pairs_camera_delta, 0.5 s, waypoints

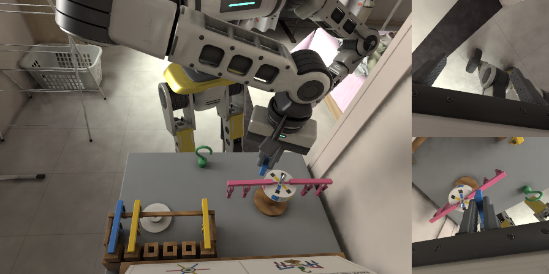R 126 51 505, -8 66 75, -95 -27 14, 11. L 319 38 1023, -7 66 74, -76 45 -48, 110. Base. Camera 1405, 7 -66 -74

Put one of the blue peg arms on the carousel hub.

R: position x=+69 y=-19 z=+41 rotation rx=-0.5 ry=+4.6 rz=+4.9 grip=-11 | base forward=+0 left=+0 turn_left=+0.0
